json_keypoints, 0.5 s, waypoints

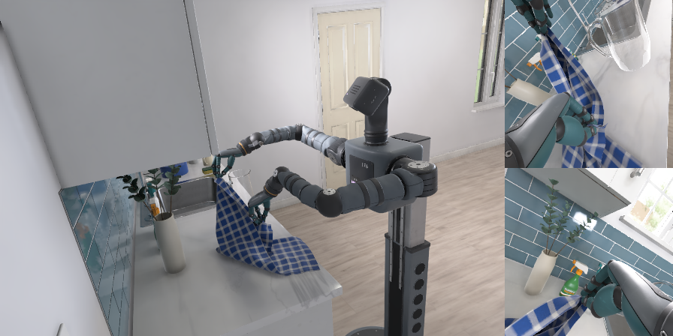R 540 -356 270, 53 11 -84, 84 -16 51, 0, tips 13 37 124, 21 47 124, 3 49 126, -13 47 122, -28 49 109. L 429 -207 103, 2 -1 -100, -74 67 -2, 0, tips 15 -39 124, 22 -51 126, 2 -47 125, -12 -47 121, -28 -49 109. Camera 753 790 673, -29 -90 -32, -93 34 -13
{"right": {"points": [476.0, -369.1, 371.5, 531.1, -354.6, 265.4, 548.0, -357.8, 275.6], "thumb": [13.3, 37.4, 123.5], "index": [20.8, 46.9, 124.5], "middle": [3.1, 48.9, 126.1], "ring": [-12.6, 46.9, 121.8], "little": [-27.8, 49.0, 109.4]}, "left": {"points": [427.1, -206.0, 223.2, 421.9, -200.4, 103.0, 436.8, -213.8, 103.4], "thumb": [14.9, -39.4, 124.4], "index": [22.1, -51.0, 125.9], "middle": [2.3, -46.8, 125.0], "ring": [-12.4, -47.0, 121.4], "little": [-27.6, -48.9, 109.3]}}

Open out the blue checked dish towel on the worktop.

{"right": {"points": [399.2, -368.4, 433.7, 458.3, -317.4, 342.1, 473.9, -328.3, 348.2], "thumb": [19.4, 70.5, 107.1], "index": [18.0, 28.2, 114.3], "middle": [4.9, 37.1, 119.5], "ring": [-12.6, 46.8, 121.8], "little": [-27.7, 48.9, 109.4]}, "left": {"points": [366.3, -111.3, 375.9, 397.4, -107.0, 259.6, 408.3, -123.4, 263.6], "thumb": [19.7, -75.3, 105.1], "index": [18.4, -27.7, 114.6], "middle": [5.2, -37.7, 119.8], "ring": [-12.3, -46.8, 121.2], "little": [-27.0, -49.2, 109.2]}}
